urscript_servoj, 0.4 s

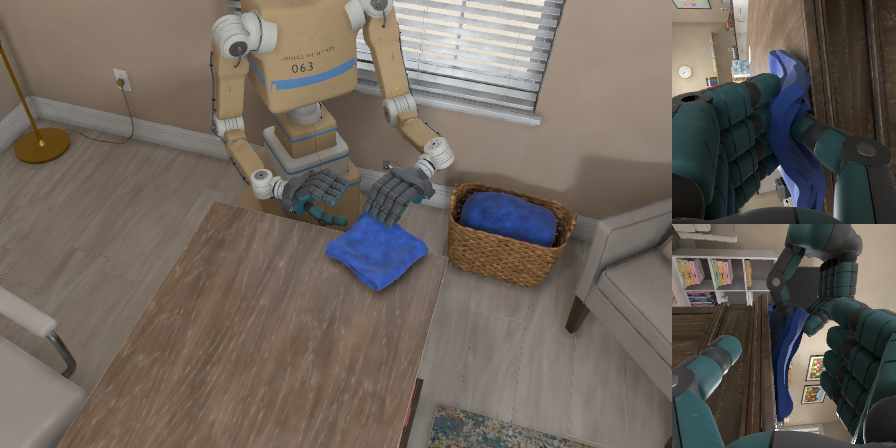R joints -7 7 107 101 -35 -90, 544 -140 787, 81 57 11, -10 -5 99, 87, tips 0 -58 181, 43 54 184, 14 54 184, -14 54 184, -43 54 184. L joints 39 3 77 69 -68 -61, 675 -69 832, 33 -91 -27, -10 25 -96, 6, tips 0 18 179, 43 -13 183, 14 -13 183, -14 -13 183, -43 -13 183. Torso joints 366. Camera 1728 -751 2145, -61 31 -73, 45 89 0
servoj([-0.1280, 0.1293, 1.8736, 1.7609, -0.6095, -1.5765]) # right
rq_move(113) # right
set_thumb([0.000, -0.058, 0.181]) # right
set_index([0.043, 0.054, 0.184]) # right
set_middle([0.014, 0.054, 0.184]) # right
set_ring([-0.014, 0.054, 0.184]) # right
set_little([-0.043, 0.054, 0.184]) # right
servoj([0.6742, 0.0494, 1.3397, 1.1973, -1.1788, -1.0676]) # left
rq_move(245) # left
set_thumb([0.000, 0.018, 0.179]) # left
set_index([0.043, -0.013, 0.183]) # left
set_middle([0.014, -0.013, 0.183]) # left
set_ring([-0.014, -0.013, 0.183]) # left
set_little([-0.043, -0.013, 0.183]) # left
set_torso([0.366])

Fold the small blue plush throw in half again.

servoj([-0.1282, 0.1292, 1.8741, 1.7599, -0.6093, -1.5749]) # right
set_thumb([0.000, -0.059, 0.181]) # right
set_index([0.043, 0.055, 0.184]) # right
set_middle([0.014, 0.055, 0.184]) # right
set_ring([-0.014, 0.055, 0.184]) # right
set_little([-0.043, 0.055, 0.184]) # right
servoj([0.7123, 0.0502, 1.3907, 1.0992, -1.2447, -0.9594]) # left
rq_move(255) # left
set_thumb([0.000, 0.003, 0.173]) # left
set_index([0.043, -0.008, 0.181]) # left
set_middle([0.014, -0.008, 0.181]) # left
set_ring([-0.014, -0.008, 0.181]) # left
set_little([-0.043, -0.008, 0.181]) # left
